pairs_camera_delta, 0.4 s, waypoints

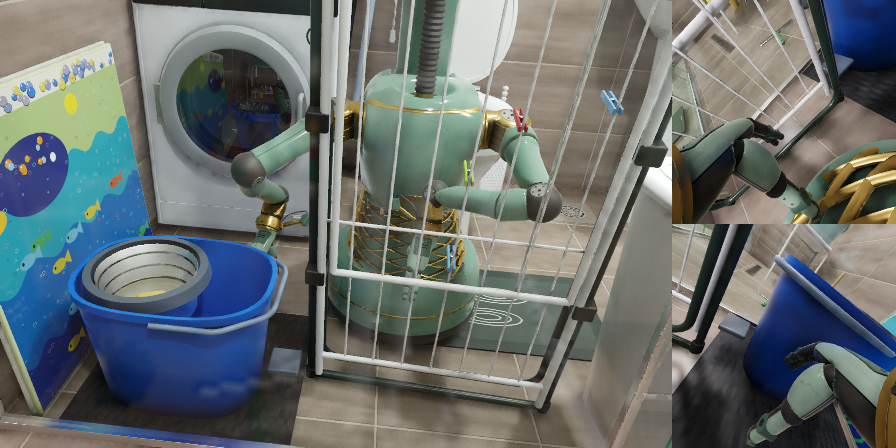R -169 130 1274, 4 95 32, -47 30 -83, 81, tips 13 -11 103, 18 89 104, 3 89 106. L 162 120 1187, -8 65 76, 18 -74 65, 81, tips 13 10 103, 18 -89 104, 3 -89 105. Camera 895, 5 -88 -48

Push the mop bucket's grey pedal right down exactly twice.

done
